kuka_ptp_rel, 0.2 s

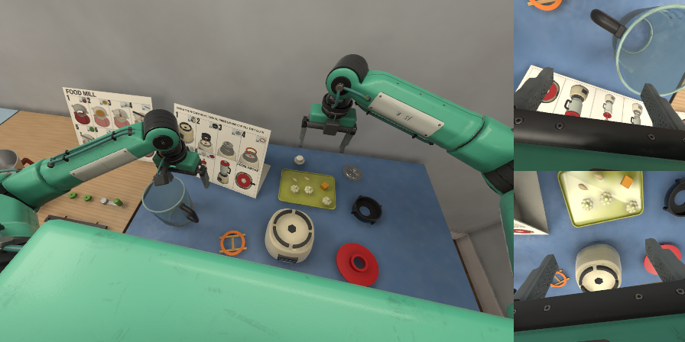R joints 78 29 -76 101 -99 100 -110, 572 -92 1125, 0 0 -100, -1 -100 0, 110. L joints 35 60 -43 132 69 -103 59, 409 290 1048, 0 0 -100, 0 100 0, 110. Torso joints 787. Base. Head 12 54. Camera 127 16 1567, 57 12 -82, 20 -98 0

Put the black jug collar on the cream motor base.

R: PTP_REL {A1 -1.24, A2 4.23, A3 -1.21, A4 1.91, A5 -0.84, A6 -2.12, A7 -0.98}
L: PTP_REL {A1 -0.12, A2 0.00, A3 -0.06, A4 -0.05, A5 -0.15, A6 0.12, A7 -0.05}
SET_torso({t1 1.1})
